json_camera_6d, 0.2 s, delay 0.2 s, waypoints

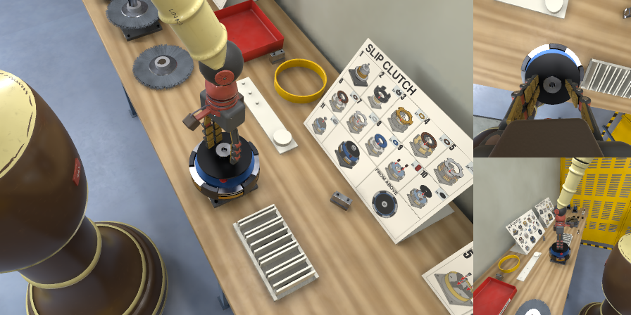R -30 -23 973, -1 54 84, 67 62 -40, 62. Base. Camera 962, 0 -54 -84
{"arm": {"position": [-0.030, -0.023, 0.973], "rotation": [0.739, -0.564, 0.369, 0.674, 0.624, -0.396], "gripper": 0.062}, "base": [0.000, 0.000, 0.000]}

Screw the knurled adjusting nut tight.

{"arm": {"position": [-0.030, -0.023, 0.973], "rotation": [0.739, -0.564, 0.368, 0.674, 0.624, -0.396], "gripper": 0.021}, "base": [0.000, 0.000, 0.000]}
